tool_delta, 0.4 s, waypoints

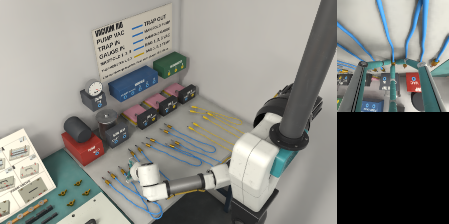R -171 1086 874, -33 70 63, -94 -33 -13, 12, tips 0 -12 199, 11 9 199, -9 5 198. Base. Camera 1101, 0 64 77, 100 0 0

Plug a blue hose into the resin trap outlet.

R498502496500500500488t500506498i493493497m506497498
